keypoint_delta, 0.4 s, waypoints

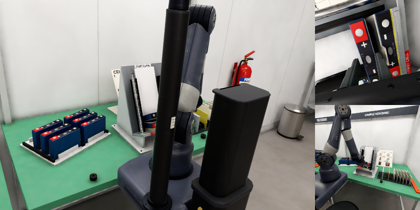R 72 531 1141, -47 57 67, 33 82 -47, 32. Base. Camera 704, 3 40 92, 100 -8 0

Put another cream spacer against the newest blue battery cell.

R512485484501503498498495503 B500500500
